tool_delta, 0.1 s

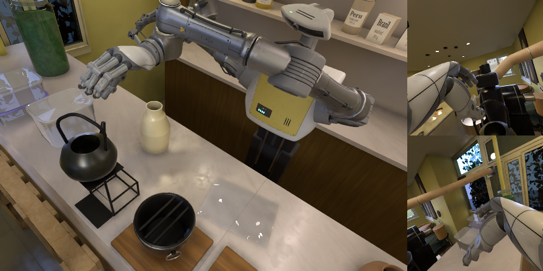R -146 348 896, -47 53 -70, -88 -29 37, 104, tips 9 -10 133, 25 112 135, 7 113 135, -11 113 131. L -205 318 465, -57 64 -52, 9 68 73, 65, tips 12 -9 134, 25 -90 135, 6 -91 136, -11 -91 131. Camera 734, 7 68 73, 99 -11 0

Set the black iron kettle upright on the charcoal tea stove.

R501499500500500500500 L499499511501500501485t501486499i500508500m500505499r500500500
